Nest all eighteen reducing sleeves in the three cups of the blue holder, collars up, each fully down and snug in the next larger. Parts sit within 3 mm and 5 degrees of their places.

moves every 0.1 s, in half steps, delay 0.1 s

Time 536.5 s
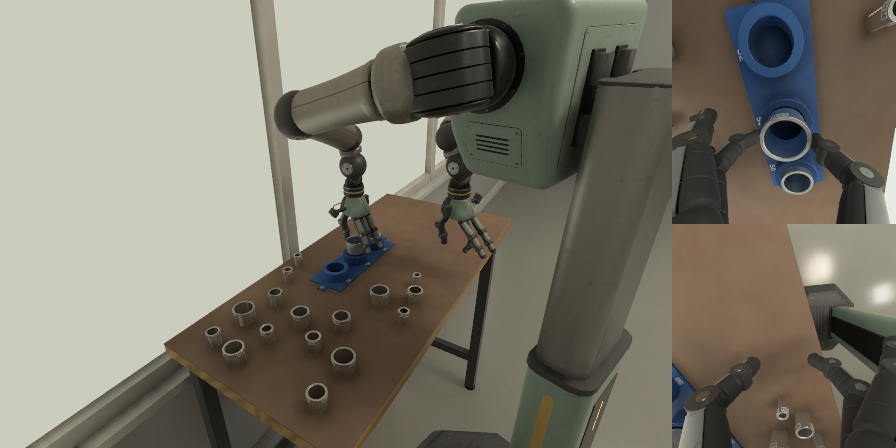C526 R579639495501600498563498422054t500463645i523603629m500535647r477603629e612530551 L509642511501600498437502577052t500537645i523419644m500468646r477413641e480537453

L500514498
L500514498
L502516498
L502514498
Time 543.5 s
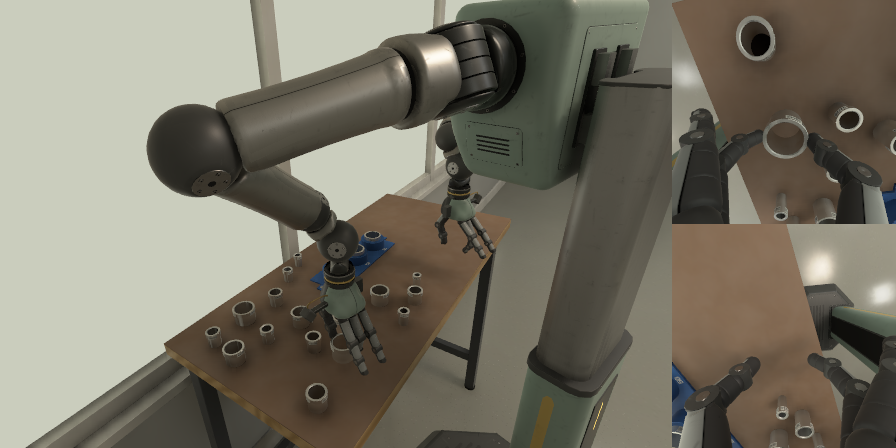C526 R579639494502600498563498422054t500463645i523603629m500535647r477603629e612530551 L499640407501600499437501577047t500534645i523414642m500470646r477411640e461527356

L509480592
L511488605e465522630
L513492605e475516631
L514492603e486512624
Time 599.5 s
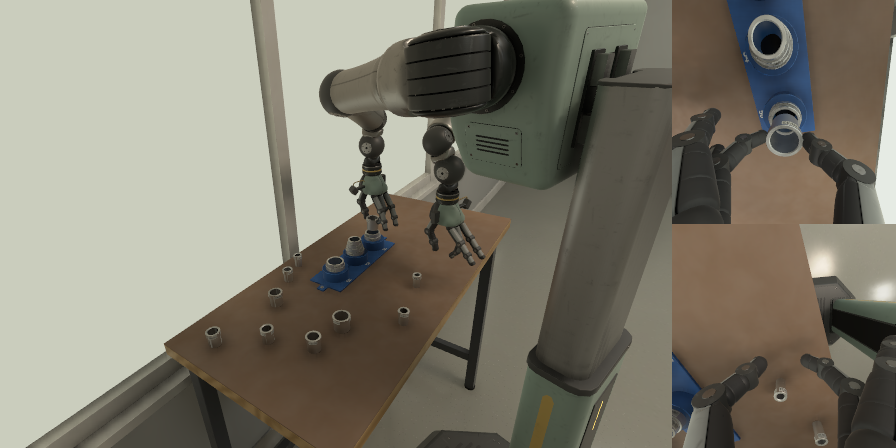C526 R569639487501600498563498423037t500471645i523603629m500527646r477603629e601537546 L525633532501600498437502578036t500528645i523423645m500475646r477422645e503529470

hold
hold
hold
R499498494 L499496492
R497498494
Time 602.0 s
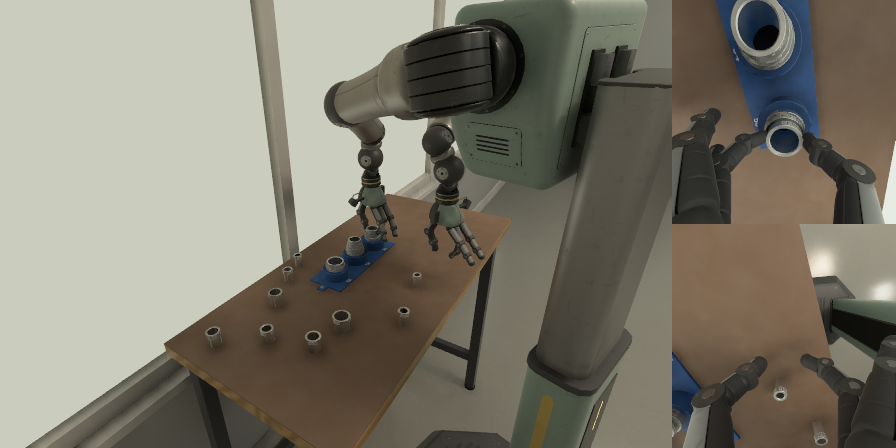C526 R569639486501600498563498423037t500471645i523603629m500527646r477603629e600537546 L524642532502600499437502578036t500528645i523423645m500475646r477422645e505535470

Lt500496499m500507498
L500500498t500501500m500500501
Lm500499500
Lt500501500
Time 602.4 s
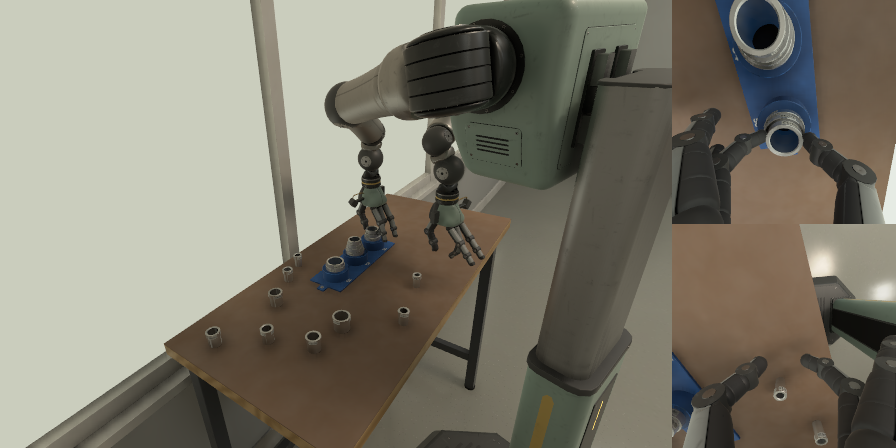C526 R569639486501600498563498423037t500471645i523603629m500527646r477603629e600537546 L524643532502600499437502577039t500530645i523423645m500473647r477422645e505535470

L502496496t500501500m500499500
L502486496t500502500m500498500
L499470494m500499500
L497454488t500505500i500497499m500495500r500497499
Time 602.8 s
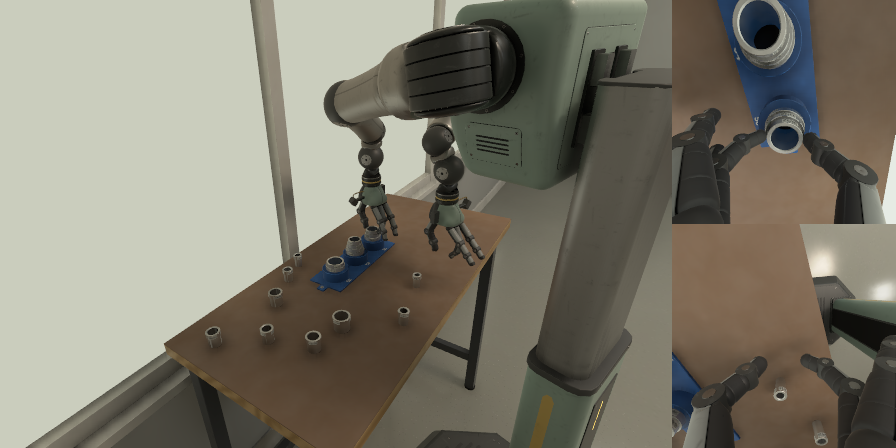C526 R569639486501600498563498423037t500471645i523603629m500527646r477603629e600537546 L525640532502600499437502578042t500531645i523423645m500472647r477422645e504533470

L494444477t500508500i500487493m500492500r500487493
L487454449t500506500i500483491r500483490
L480472424t500504500i500482488m500495500r500483489
L474490406i500488491r500488491
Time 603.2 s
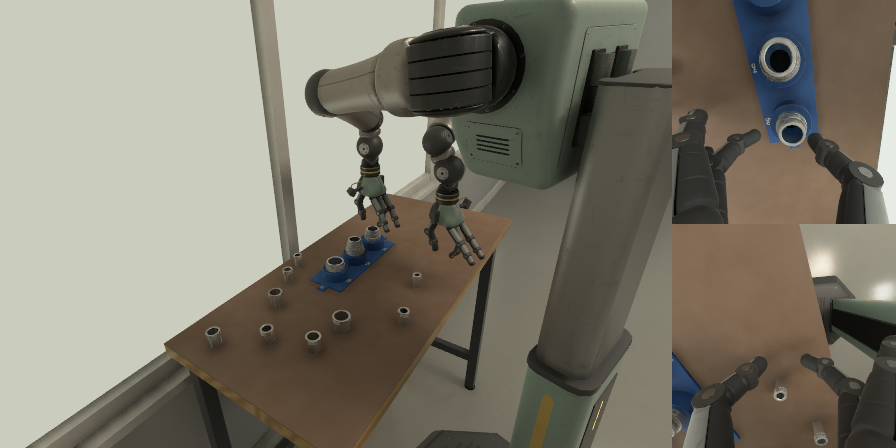C526 R569639487501600498563498423037t500471645i523603629m500527646r477603629e600537546 L522631522502600499437502578055t500537645i523405636m500464647r477406636e490527463

L473502396i500493494r500492494e426494441
L473508392i500492493
L473508394r500496496
L473508392498500500500i500496496r500498498
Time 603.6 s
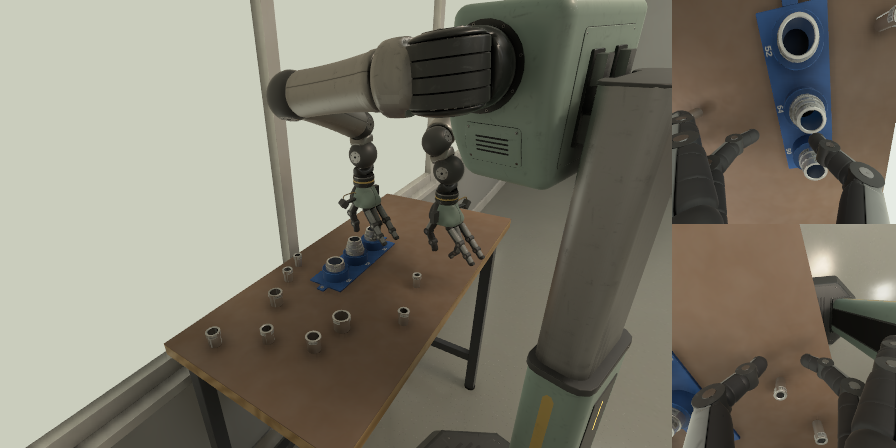C526 R569639486501600498563498423037t500471645i523603629m500527646r477603629e600537546 L515632500502600499437502577057t500538645i523399631m500464647r477399631e474527449

L473508394
L473508392i500498498
L473508392i500496496
L475506394i500496496
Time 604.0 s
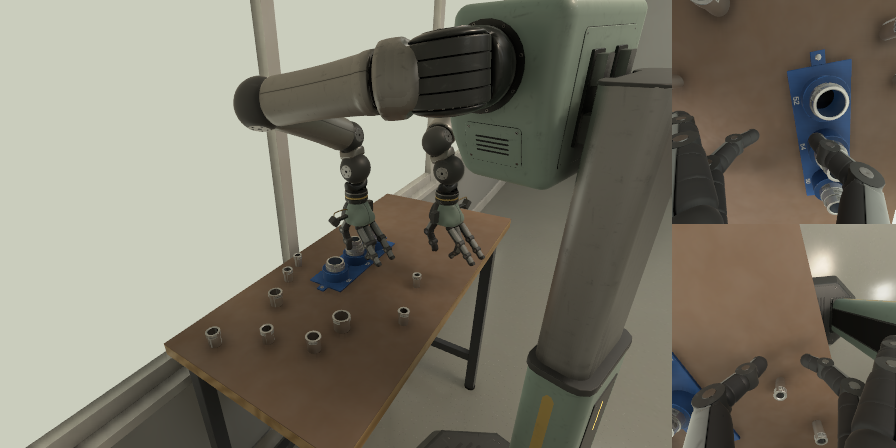C526 R569639486501600498563498423037t500471645i523603629m500527646r477603629e600537546 L509634477502600499437502577057t500538645i523400631m500464647r477398629e462527432

L475508394e463496415
L473508396e471496414
L473506396e475494408
L473508392
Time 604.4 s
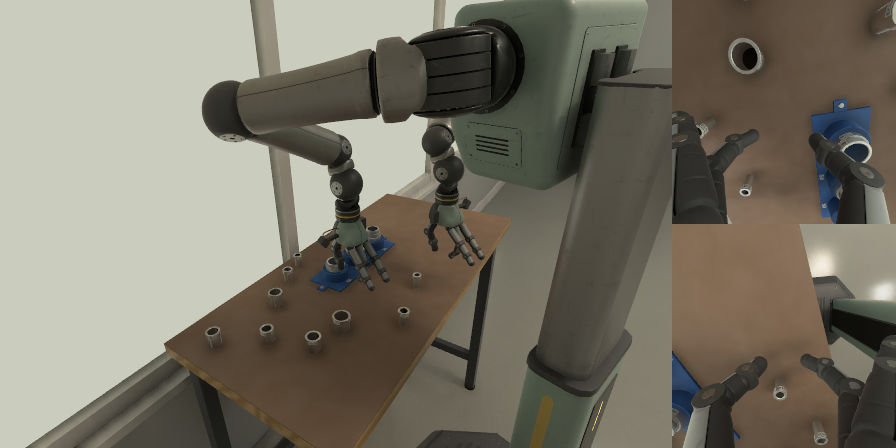C526 R569639486501600498563498423037t500471645i523603629m500527646r477603629e600537546 L503636454502600499437502577057t500538645i523400632m500464647r477398629e455526412

L476512398
L482522417
L486532439
L492532465498500502500
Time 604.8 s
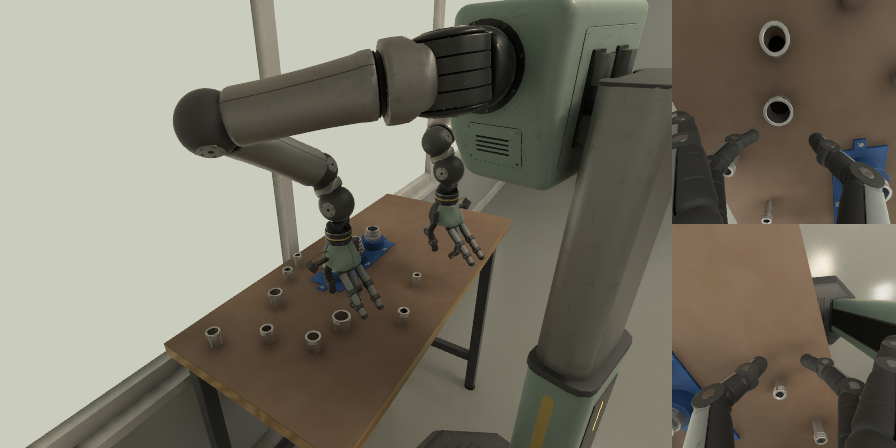C526 R569639486501600498563498423037t500471645i523603629m500527646r477603629e600537546 L498641436502600499437502577057t500538645i523400632m500464647r477398629e453528392

L499524488
L502512498
L502504500
hold
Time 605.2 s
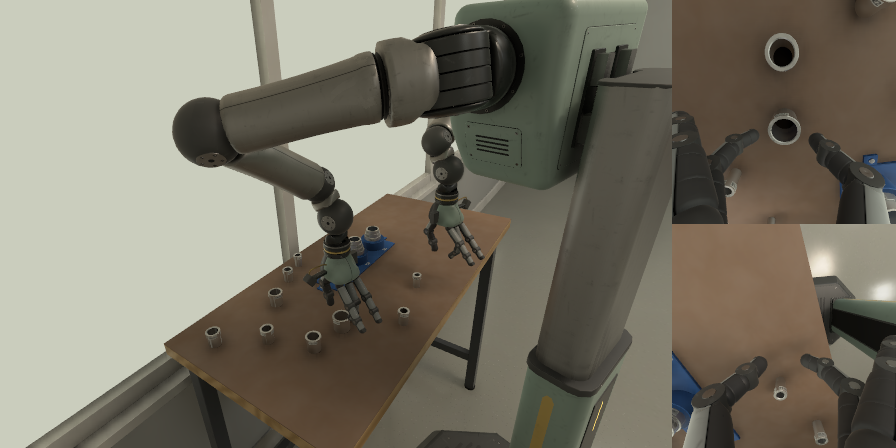C526 R569639486501600498563498423037t500471645i523603629m500527646r477603629e600537546 L497644434501600498437502577057t500538645i523400632m500464647r477398629e453530392

hold
hold
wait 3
L504498500
L506498501
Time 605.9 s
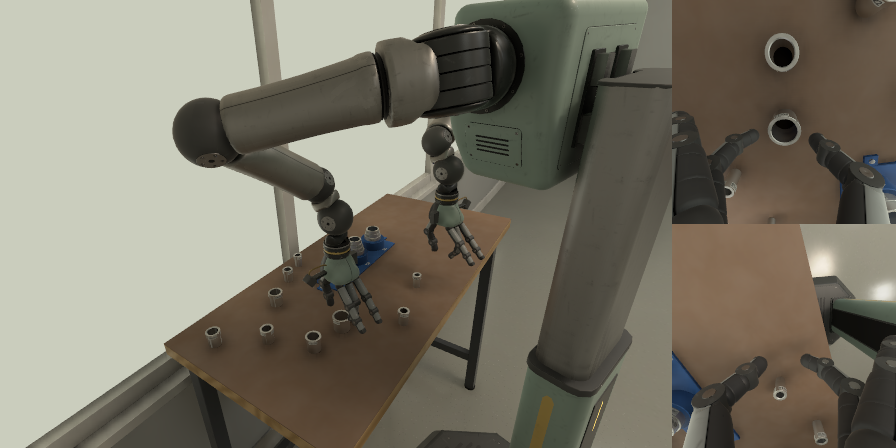C526 R569639486501600498563498423037t500471645i523603629m500527646r477603629e600537546 L497644434501600498437502577057t500538645i523400632m500464647r477398629e453530392

L504498504
hold
hold
hold
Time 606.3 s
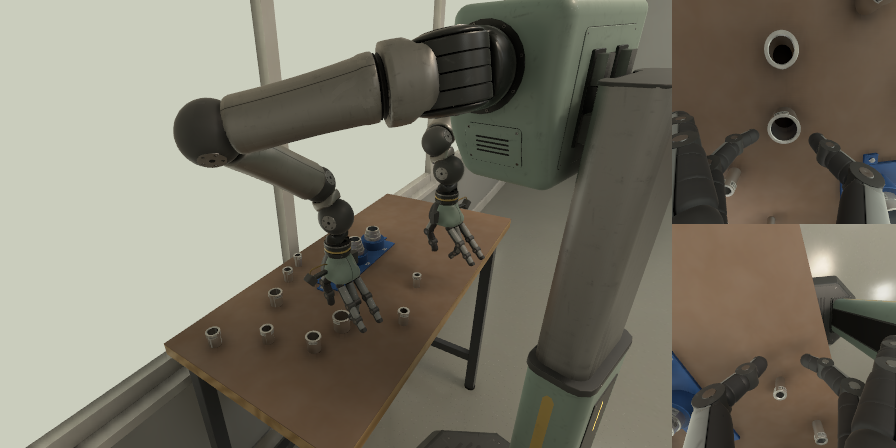C526 R569639486501600498563498423037t500471645i523603629m500527646r477603629e600537546 L497644435501600498437502577057t500538645i523400632m500464647r477398629e453530392

L502506498
L502516496t500498500i500497497m500502500
L502520496i500498498m500504500
L502520498t500494499i500499500m500509498r500504503
L502516498t500497500i500497497m500502500r500499500
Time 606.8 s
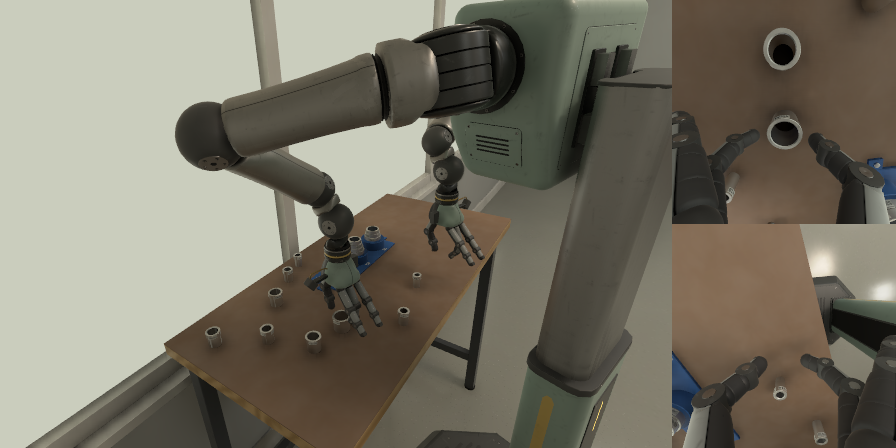C526 R569639486501600498563498423037t500471645i523603629m500527646r477603629e600537546 L497648434501600498437502577053t500537645i523401632m500466647r477398630e454532393

L502510498t500495500m500503500
L502504500t500496501m500504501
Lt500495500
Lt500495500m500505500
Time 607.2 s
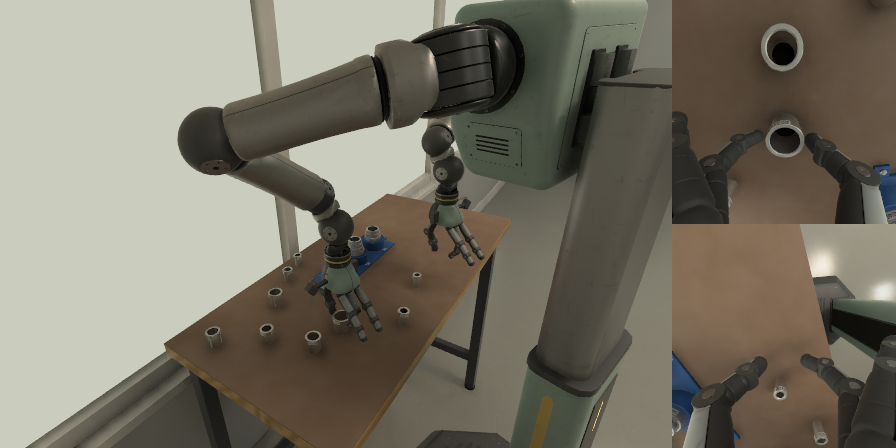C526 R569639486501600498563498423037t500471645i523603629m500527646r477603629e600537546 L497650434501600498437502577043t500532645i523398629m500471647r477398629e454533393

Lt500499500m500501500
Lt500496499i500501501m500507498r500501501
Lt500492498i500505504m500513497r500505504
Lt500490497i500506505m500516495r500506505
L502496500i500506505r500506505
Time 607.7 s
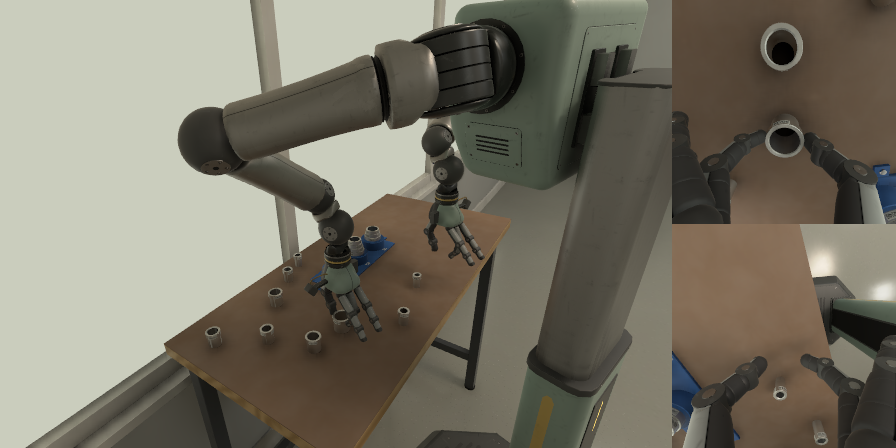C526 R569639486501600498563498423037t500471645i523603629m500527646r477603629e600537546 L497650434501600498437502577039t500530645i523401632m500473646r477401632e454533393

L502484500t500489498i500506505m500515496r500506505
L502470502i500507505r500507505
L503454508i500507504r500507505e495472507
L502442522i500507504r500507504
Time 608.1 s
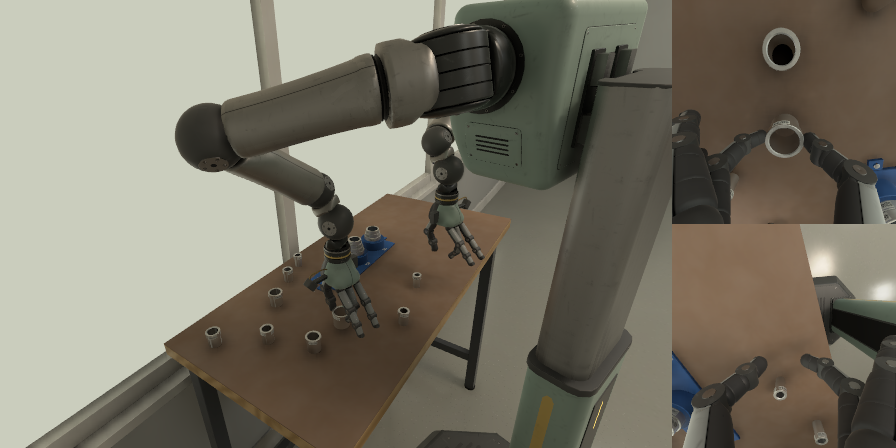C526 R569639486501600498563498423037t500471645i523603629m500527646r477603629e600537546 L497645435501600498437502577039t500529645i523409638m500473646r477409638e453530392

L499446550i500507504r500507504
L498460579i500507504r500507504
L496472599500500500500i500507504r500507504
L495478607i500506503r500507503
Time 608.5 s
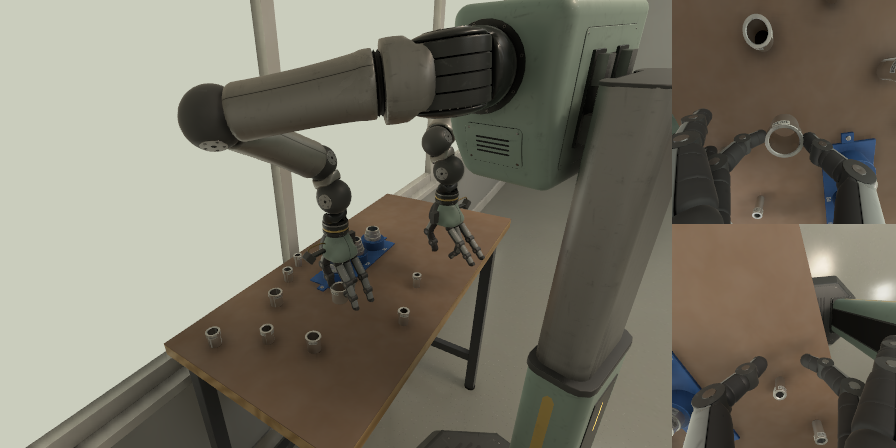C526 R569639486501600498563498423037t500471645i523603629m500527646r477603629e600537546 L496635450501600498437502577039t500529645i523417643m500473647r477417643e453525405

L495480607i500505502e515486587
L495480607e519486585
L494480603e524488582
L496484599
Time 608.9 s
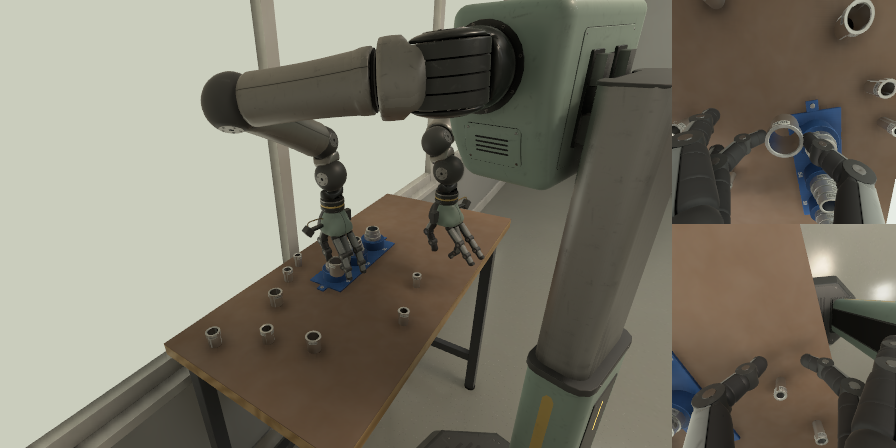C526 R569639486501600498563498423037t500471645i523603629m500527646r477603629e600537546 L495632474501600498437502577039t500529645i523422645m500473647r477422645e458523423

L497490585
L497498565
L498506540
L499512514
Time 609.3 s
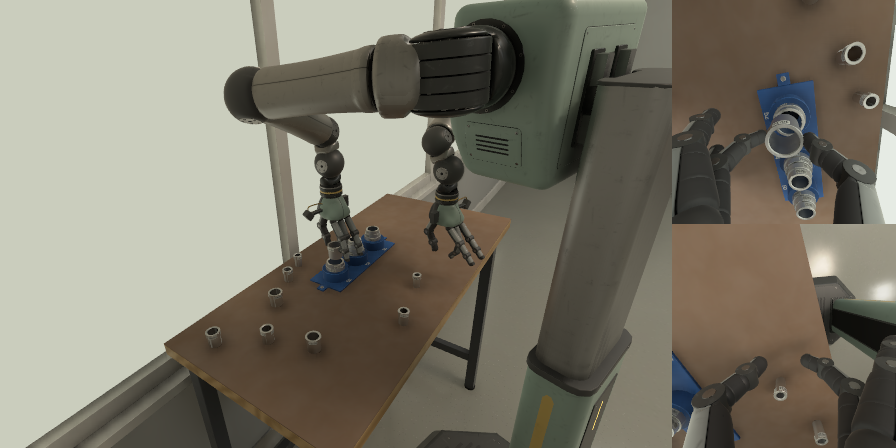C526 R569639486501600498563498423037t500471645i523603629m500527646r477603629e600537546 L494632489501600498437502577039t500529645i523422645m500473647r477422645e463523434

L500510502
hold
hold
hold
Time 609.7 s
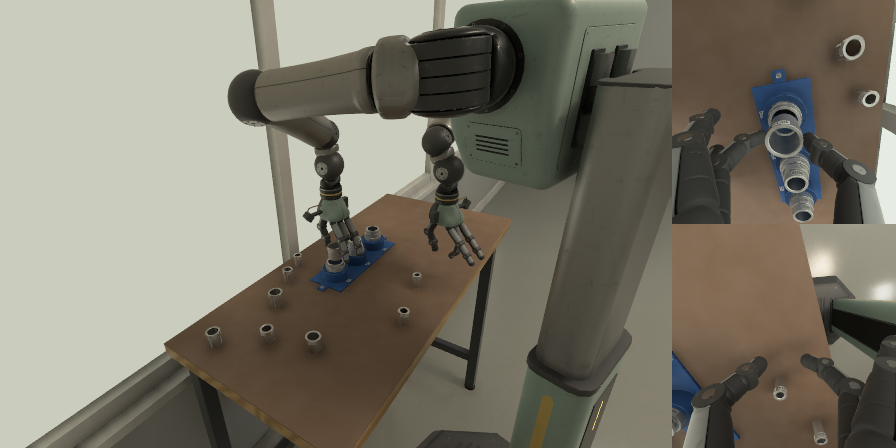C526 R569639486501600498563498423037t500471645i523603629m500527646r477603629e600537546 L494633489501600498437502577039t500529645i523422645m500473647r477422645e463524434

hold
hold
L502498498
L502498496
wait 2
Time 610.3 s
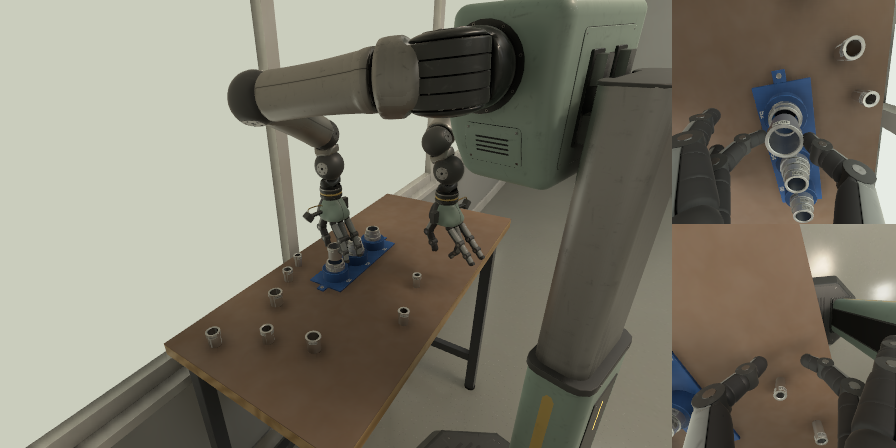C526 R569639486501600498563498423037t500471645i523603629m500527646r477603629e600537546 L494633489501600498437502577039t500529645i523422645m500473647r477422645e463524434

hold
L500502498
L500504498
L500506498
L502508498
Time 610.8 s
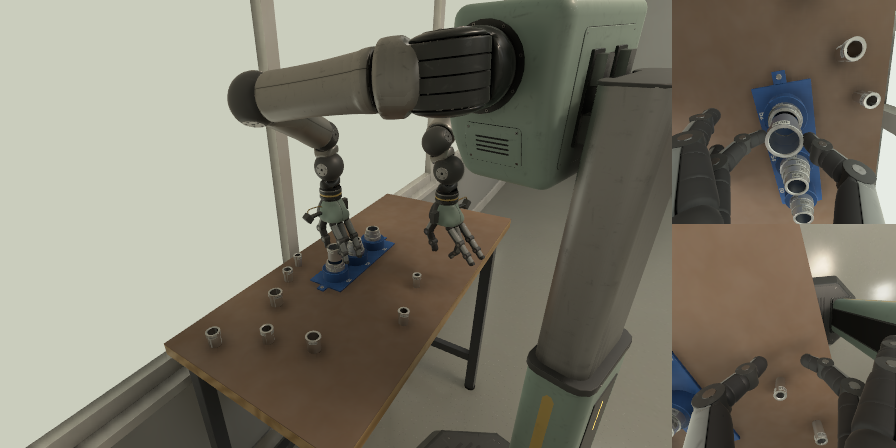C526 R569639486501600498563498423037t500471645i523603629m500527646r477603629e600537546 L494634489501600498437502577039t500529645i523422645m500473647r477422645e463525434

L502510498
L502510500
L502514500
L502516498
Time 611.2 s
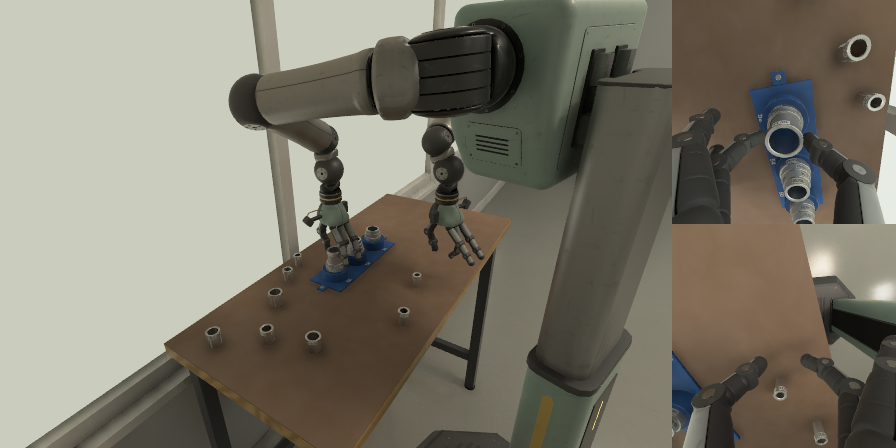C526 R569639486501600498563498423037t500471645i523603629m500527646r477603629e600537546 L494637489501600498437502577039t500529645i523422645m500473647r477422645e464527434

L502518498
L502518498
L502514498
L502508498
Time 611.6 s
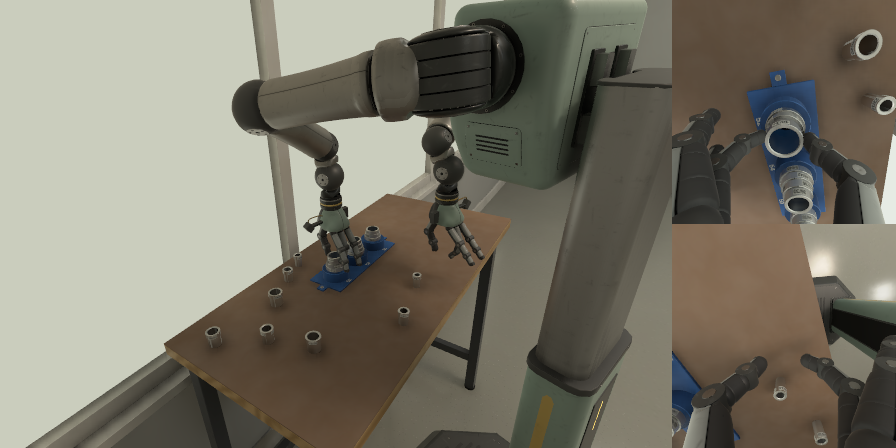C526 R569639486501600498563498423037t500471645i523603629m500527646r477603629e600537546 L494641489501600498437502577038t500529645i523422645m500473647r477422645e464529435

L502504498
hold
hold
hold
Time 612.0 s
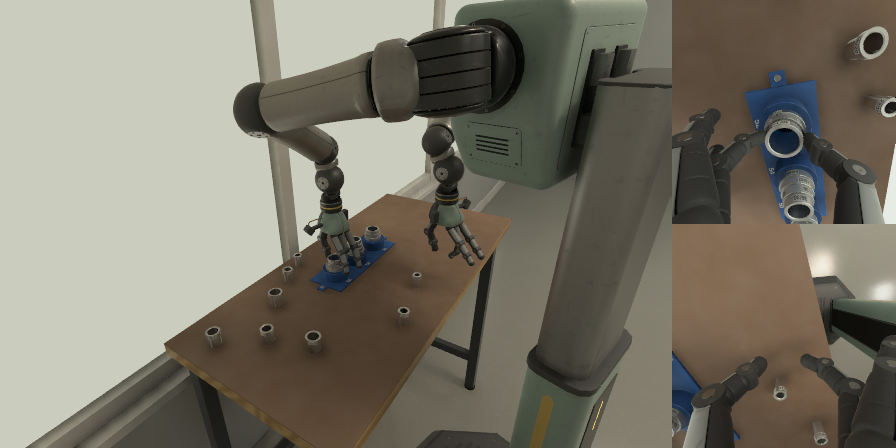C526 R569639486501600498563498423037t500471645i523603629m500527646r477603629e600537546 L494643489501600498437502577039t500529645i523422645m500473647r477422645e465530435

Lt500495499m500508498
L502500500t500499500m500501500
Lt500501500m500499500
hold
Lt500501500m500499500
L502496498t500501500i500498499m500499500r500498499
L502486498t500505500i500497499m500495500r500497499
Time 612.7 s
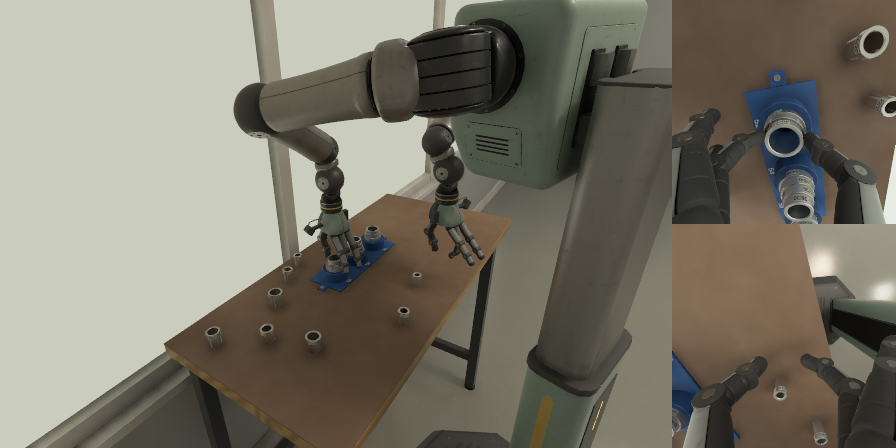C526 R569639486501600498563498423037t500471645i523603629m500527646r477603629e600537546 L494643489501600498437502577043t500531645i523422645m500471647r477422645e465530435

L502472496t500503500i500491496m500498500r500491496
L499466486t500503500i500490495m500497500r500490495
L497468470i500487492r500487492
L492480439i500487491r500487491
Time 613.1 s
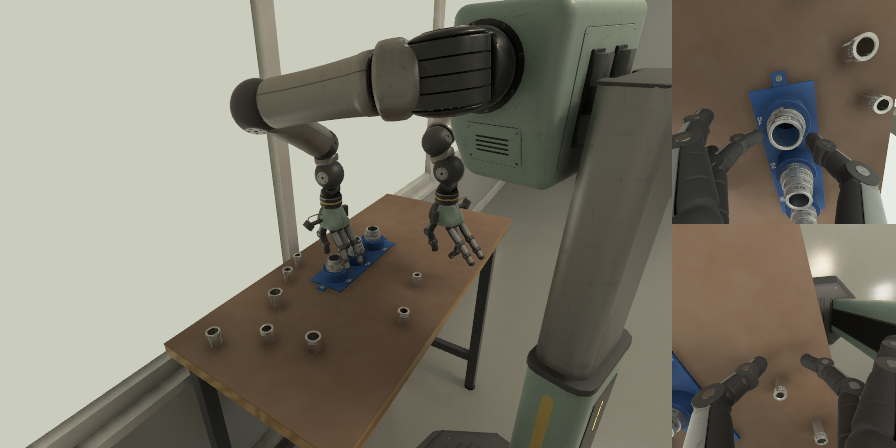C526 R569639486501600498563498423037t500471645i523603629m500527646r477603629e600537546 L493637487501600498437502577049t500534645i523413641m500468647r477413640e462526431

L487494411i500489492r500488491e469490431
L483504395i500492494r500492494e467490417
L483508389i500494496r500495496
L484508387i500496497
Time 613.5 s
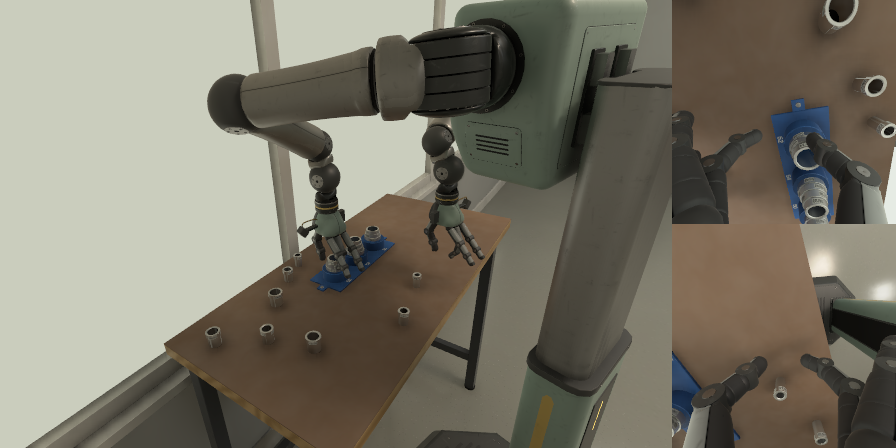C526 R569639486501600498563498423037t500471645i523603629m500527646r477603629e600537546 L490636468501600499437502577050t500535645i523401632m500467647r477399631e455524414

L485508389
L485510391r500499499
L485510389
L485508391
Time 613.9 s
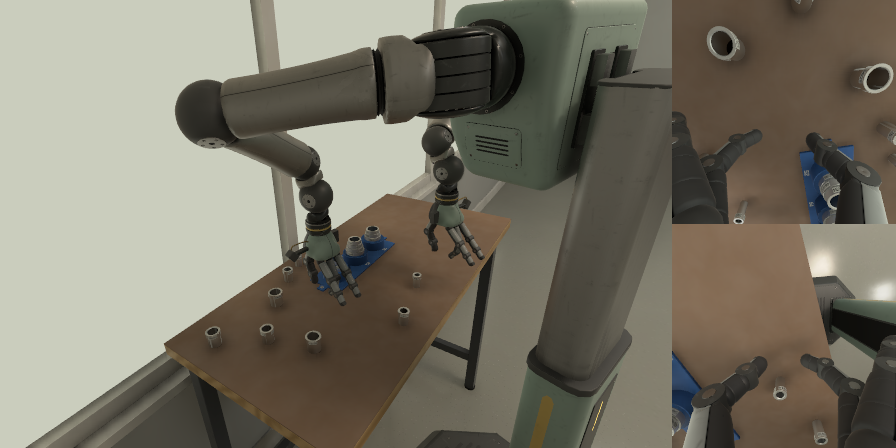C526 R569639486501600498563498423037t500471645i523603629m500527646r477603629e600537546 L486639444501600499437502577050t500535645i523397629m500467647r477398630e453524390

L485510393
L489512407e520502399
L490514425e522506421
L495516452e514504456
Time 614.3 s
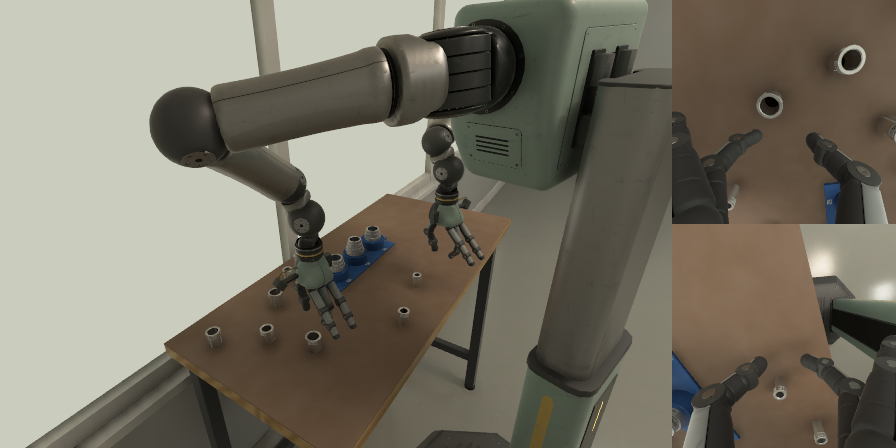C526 R569639486501600498563498423037t500471645i523603629m500527646r477603629e600537546 L482641422501600499437502577050t500535645i523397629m500467647r477398629e456524367

L498516478
L500510496
hold
hold
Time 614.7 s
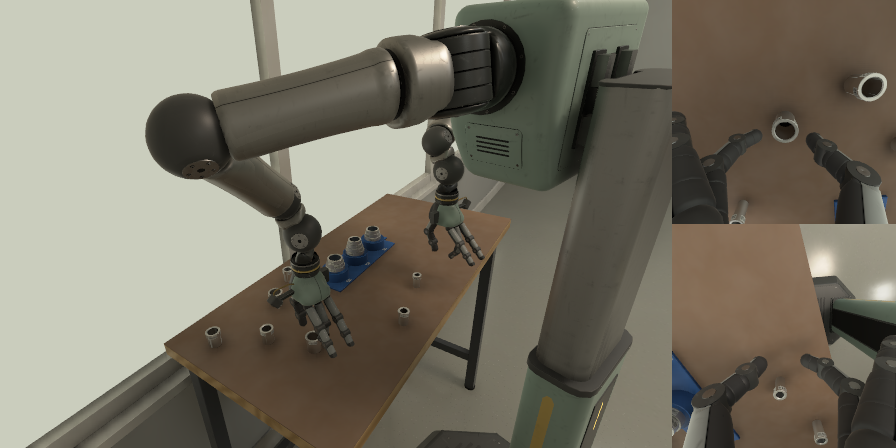C526 R569639486501600498563498423037t500471645i523603629m500527646r477603629e600537546 L481644418501600499437502577050t500535645i523397629m500467647r477398629e457525365

hold
hold
hold
hold
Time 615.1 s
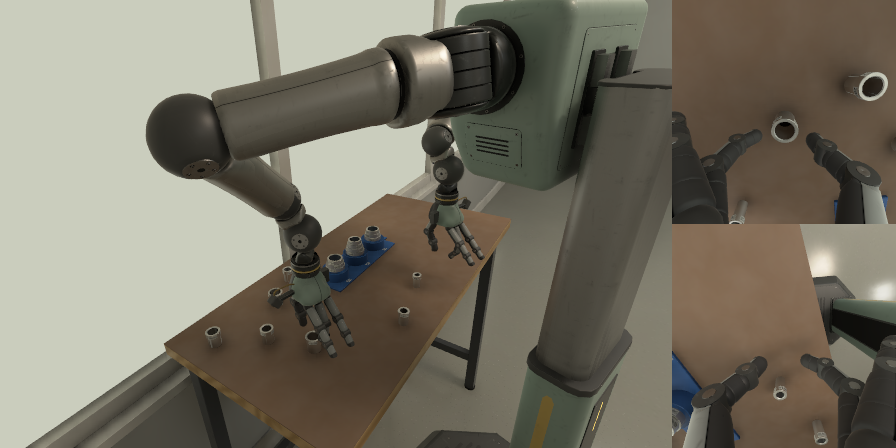C526 R569639486501600498563498423037t500471645i523603629m500527646r477603629e600537546 L481644418501600499437502577050t500535645i523397629m500467647r477398629e457525365

L504498502
hold
hold
hold
L502506500t500499500m500501500
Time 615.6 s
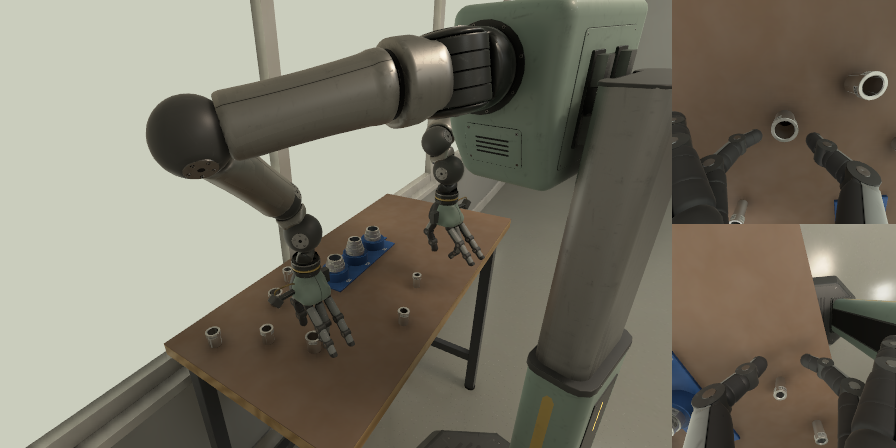C526 R569639486501600498563498423037t500471645i523603629m500527646r477603629e600537546 L481644418501600499437502577050t500535645i523397629m500467647r477398629e457525366

L502514500t500498500m500502500
L504520498t500497499m500504499
L502520498t500494499i500503502m500509498r500503503
L502516500t500497500i500500499m500503500r500499500
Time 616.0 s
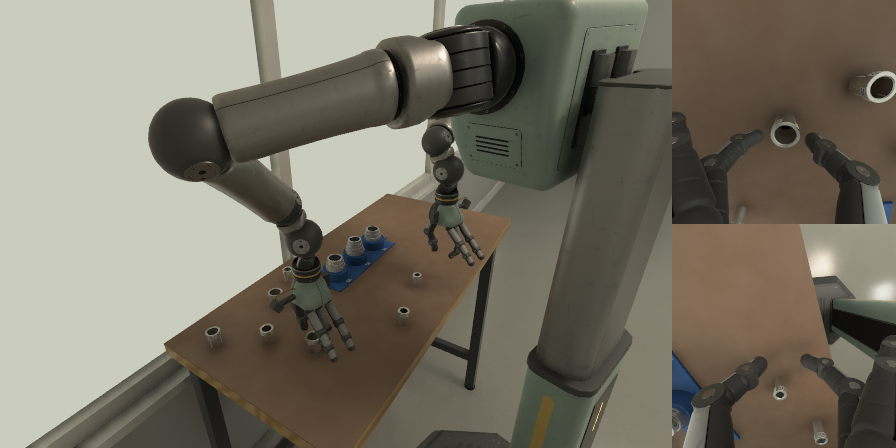C526 R569639486501600498563498423037t500471645i523603629m500527646r477603629e600537546 L481649418501600499437502577043t500532645i523398630m500471646r477398629e457527367

L504510500t500495500i500499499m500504500
Lt500496500m500503501r500499499
Lt500495500m500504500
L502498500t500495500m500504500
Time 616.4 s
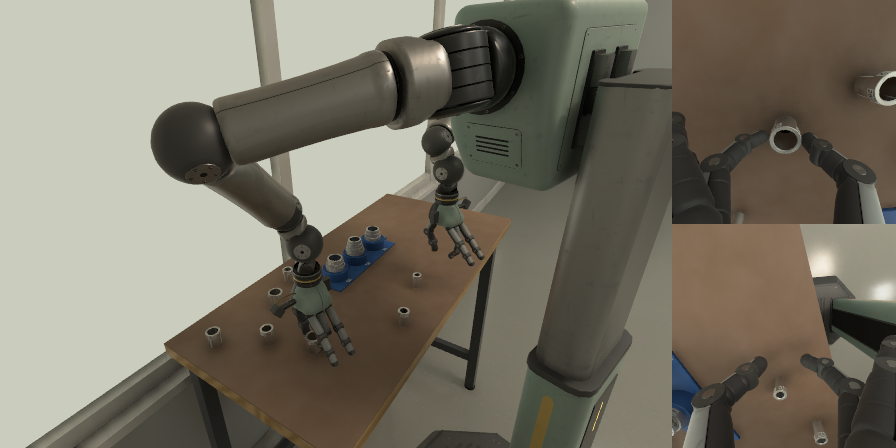C526 R569639486501600498563498423037t500471645i523603629m500527646r477603629e600537546 L481650418501600499437502577034t500528645i523397629m500476646r477398630e456528368

Lt500495500m500505500
Lt500499500m500502500
Lt500496499i500503503m500508498r500501500
Lt500492497i500506505m500513495r500504503
L502496500t500491497i500506505m500515495r500507505
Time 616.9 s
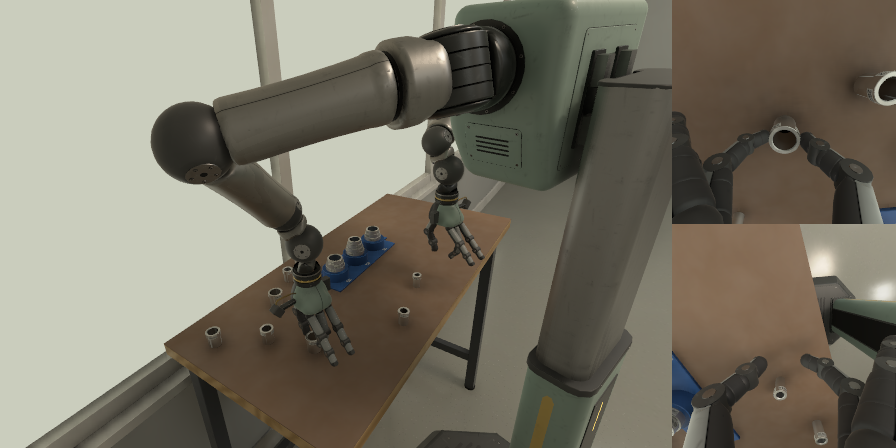C526 R569639486501600498563498423037t500471645i523603629m500527646r477603629e600537546 L481650418501600499437502577031t500526645i523399631m500477646r477402633e456528368

L502484500t500490497i500506505m500515495r500506504
L504470502i500506505r500503502
L505450508i500506505r500501501
L510434517i500507505
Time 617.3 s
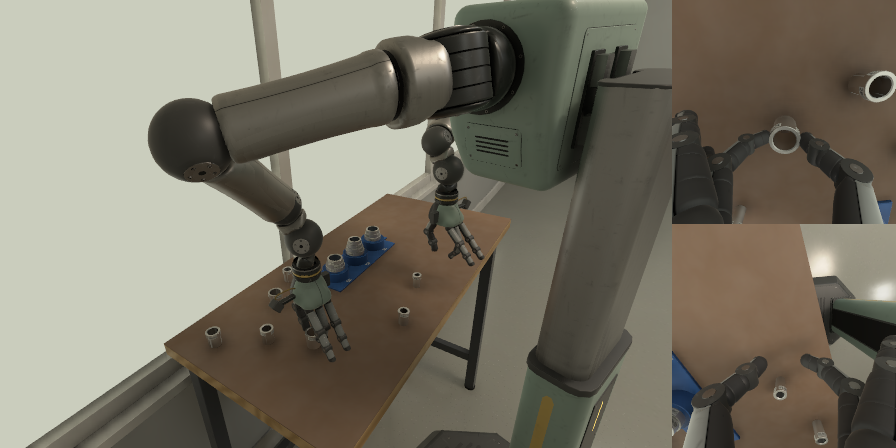C526 R569639486501600498563498423037t500471645i523603629m500527646r477603629e600537546 L481644419501600499437502577030t500526645i523406637m500478646r477412641e457525366

L518438540
L527452566
L533470587
L536482599i500502501
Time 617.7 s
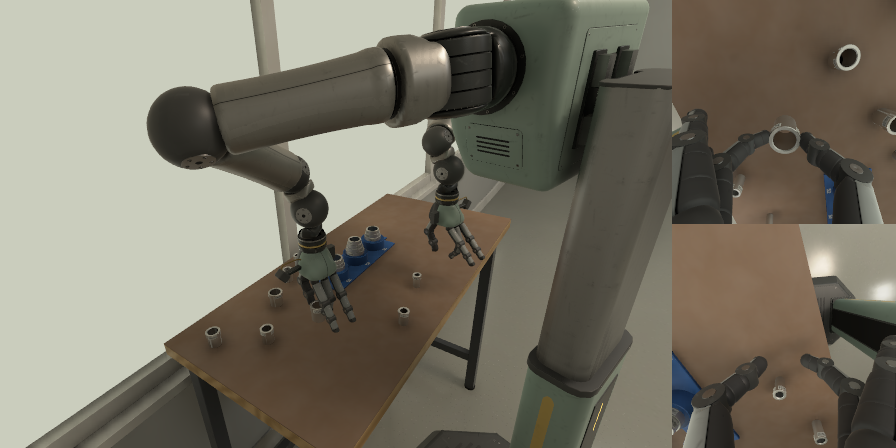C526 R569639486501600498563498423037t500471645i523603629m500527646r477603629e600537546 L486634431501600499437501577030t500526645i523411640m500478646r477411640e454524377

L541486602
L541486602i500502501r500501500
L540486598i500503502
L540488598e516500615
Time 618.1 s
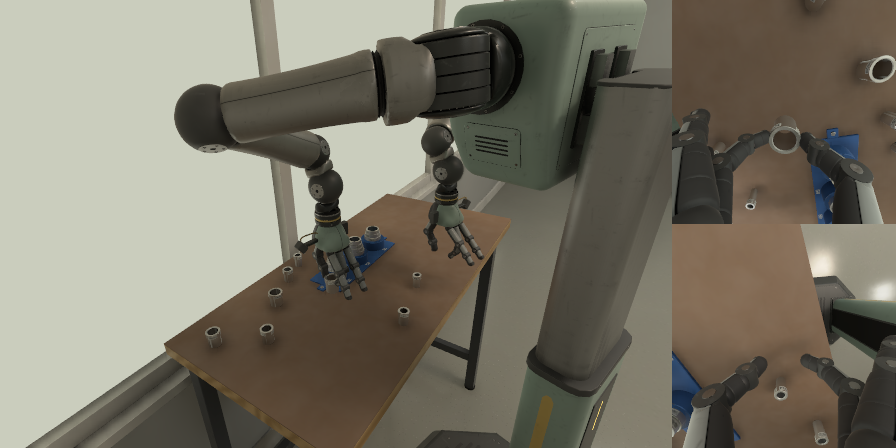C526 R569639486501600498563498423037t500471645i523603629m500527646r477603629e600537546 L495631454501600498437502577030t500526645i523414642m500478646r477412641e453526403

L540488598r500504502
L540486600i500501500m500514496r500506503
L538486601i500499499r500506503
L538486601i500500499r500505503
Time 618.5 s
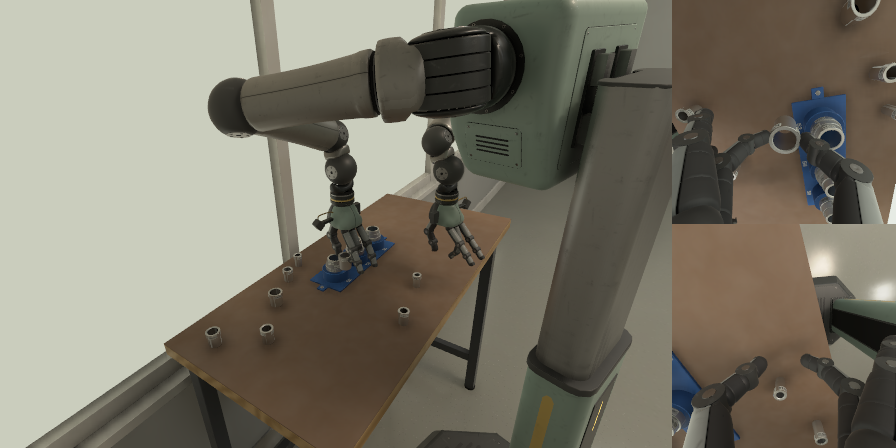C526 R569639486501600498563498423037t500471645i523603629m500527646r477603629e600537546 L503629476501600498437502577030t500525645i523416643m500478646r477417643e460526427

L538488599i500502501r500505502
L540488598i500504502
L540486598i500505502
L538486601e563492582
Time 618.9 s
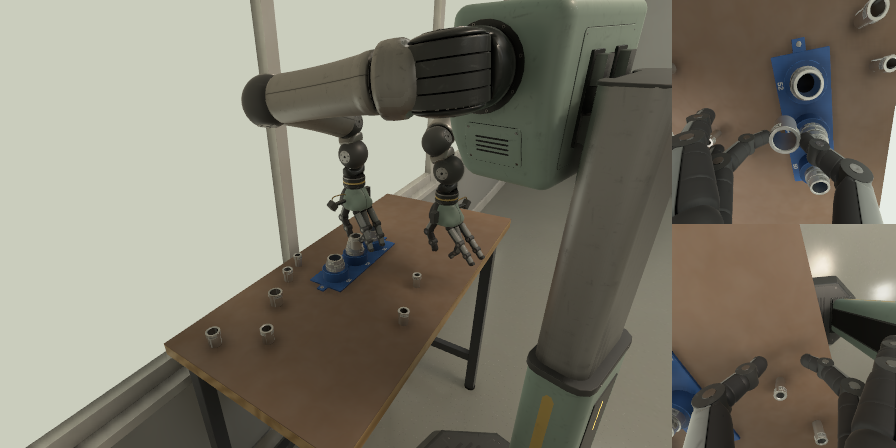C526 R569639486501600498563498423037t500471645i523603629m500527646r477603629e600537546 L512627498501600498437502577030t500525645i523419644m500478646r477422645e471527445

L538486599e568488579
L538488597e574494573
L538490597e584482574
L535494591e589484569
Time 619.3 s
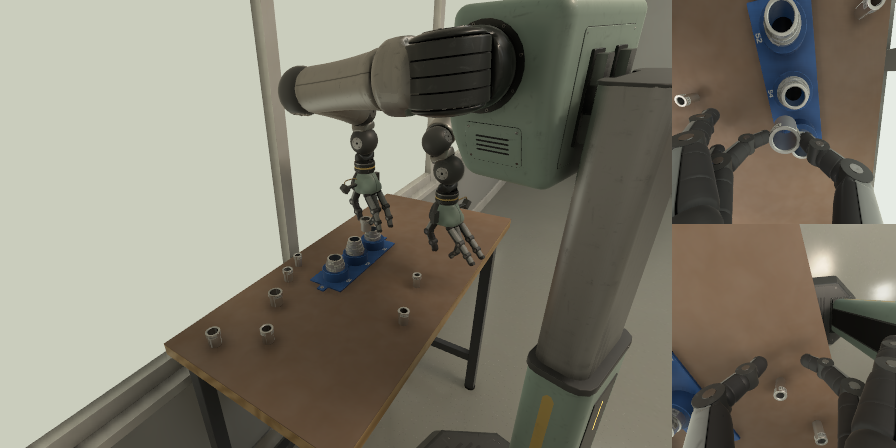C526 R569639486501600498563498423037t500471645i523603629m500527646r477603629e600537546 L520625520501600497437503577030t500525645i523421645m500478646r477422645e488524462

L525506572e577502550
L519520550
L508524523
L503522506
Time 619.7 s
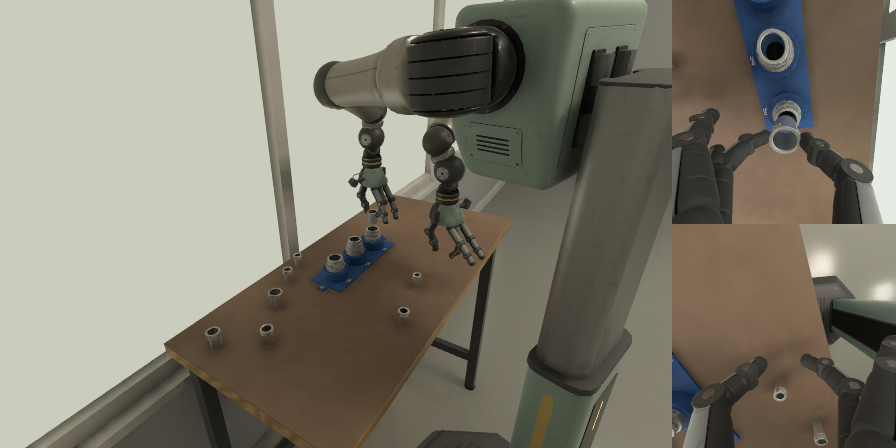C526 R569639487501600498563498423037t500471645i523603629m500527646r477603629e600537546 L525628532501600497437503578030t500525645i523421645m500478646r477422645e501525470

L498514498
L500504496
hold
hold
